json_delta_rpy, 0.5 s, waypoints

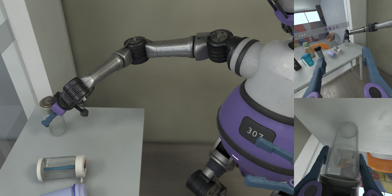R 602 -604 835, 31 -57 -76, 88 48 0, 74. L 401 90 1040, 31 -95 -7, -95 -32 6, 100. Camera 836 193 1534, -52 -57 -64, -73 68 0

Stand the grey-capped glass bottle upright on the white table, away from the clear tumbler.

{"right": {"position": {"x": -4.7, "y": 8.3, "z": 5.9}, "rotation": {"roll": -0.2, "pitch": 0.2, "yaw": -0.1}, "grip": 1.00}, "left": {"position": {"x": 0.1, "y": 0.0, "z": -0.1}}}
